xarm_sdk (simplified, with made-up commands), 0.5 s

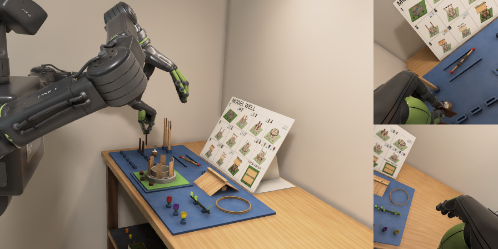R 426 9 392, 0 0 -100, 100 0 0, 96, tips 15 -12 123, 21 106 124, 4 106 125, -13 107 122, -28 104 102. L 426 576 132, 0 0 -100, -96 -28 0, 0, tips 15 -39 125, 17 -51 125, 6 -44 67, -10 -41 59, -22 -40 53. Base. Camera 329 -1023 601, 16 95 -26, 99 -15 4
right.set_servo_cartesian([426.4, 8.6, 392.4, -179.9, 0.1, 90.0])
right.set_gripper_position(850)
right.move_thumb(15.0, -11.9, 123.1)
right.move_index(21.1, 105.6, 124.2)
right.move_middle(4.0, 106.2, 125.3)
right.move_ring(-12.5, 106.7, 121.6)
right.move_little(-28.1, 104.4, 102.2)
left.set_servo_cartesian([425.7, 576.1, 132.0, -179.9, -0.1, -73.9])
left.set_gripper_position(0)
left.move_thumb(15.1, -38.5, 124.6)
left.move_index(16.6, -51.3, 125.4)
left.move_middle(6.4, -43.8, 66.9)
left.move_ring(-9.7, -40.8, 59.2)
left.move_little(-21.6, -40.5, 53.4)
base.move(0.0, 0.0, 0.0)

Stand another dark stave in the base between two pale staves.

right.set_servo_cartesian([426.3, 8.5, 392.5, -179.9, 0.1, 90.0])
right.move_thumb(14.9, -11.9, 123.1)
left.set_servo_cartesian([428.1, 512.3, 166.2, -179.6, 0.0, -65.3])
left.move_thumb(16.0, -45.2, 122.7)
left.move_index(17.5, -44.4, 122.9)
left.move_middle(6.4, -43.8, 66.8)
left.move_ring(-9.8, -41.0, 59.0)
left.move_little(-21.3, -40.5, 53.3)
base.move(0.0, -0.1, 0.0)
